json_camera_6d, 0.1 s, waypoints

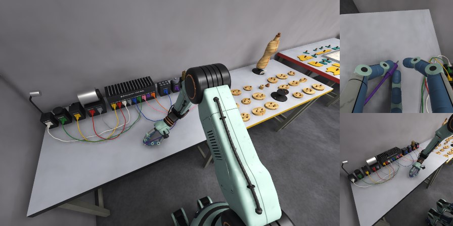R -122 160 739, -71 70 10, -69 -72 7, 17, tips 0 -14 147, 20 11 147, -11 7 146. Base. Camera 681, 0 -67 -75
{"arm": {"position": [-0.122, 0.160, 0.739], "rotation": [-0.119, 0.024, -0.993, -0.694, -0.716, 0.066], "gripper": 0.017, "thumb": [0.000, -0.014, 0.147], "index": [0.020, 0.011, 0.147], "middle": [-0.011, 0.007, 0.146]}, "base": [0.000, 0.000, 0.000]}

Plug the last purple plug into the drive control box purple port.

{"arm": {"position": [-0.123, 0.158, 0.735], "rotation": [-0.119, 0.023, -0.993, -0.695, -0.716, 0.066], "gripper": 0.002, "thumb": [0.000, -0.011, 0.146], "index": [0.020, 0.011, 0.147], "middle": [-0.008, 0.003, 0.144]}, "base": [-0.001, 0.000, 0.000]}
